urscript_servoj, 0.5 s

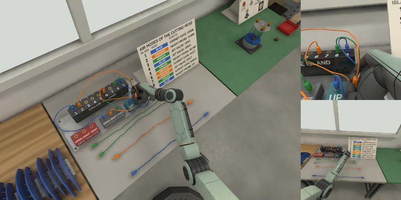R joints 17 34 70 39 -67 3, 808 -43 51, 14 62 -77, 98 -18 4, 0, tips 23 44 129, 25 68 130, 7 52 90, -13 49 80. Torso joints 614. Base. Camera 384 187 948, 36 -30 -88, -52 -85 7
servoj([0.3004, 0.5951, 1.2239, 0.6793, -1.1621, 0.0537])
rq_move(255)
set_thumb([0.023, 0.044, 0.129])
set_index([0.025, 0.068, 0.130])
set_middle([0.007, 0.052, 0.090])
set_ring([-0.013, 0.049, 0.080])
set_torso([0.614])
set_base([0.000, 0.000, 0.0000])

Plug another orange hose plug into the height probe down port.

servoj([0.3277, 0.6658, 1.1495, 0.7595, -1.2558, -0.0679])
set_thumb([0.022, 0.049, 0.127])
set_index([0.025, 0.063, 0.128])
set_middle([0.008, 0.053, 0.090])
set_base([0.000, 0.000, 0.0001])
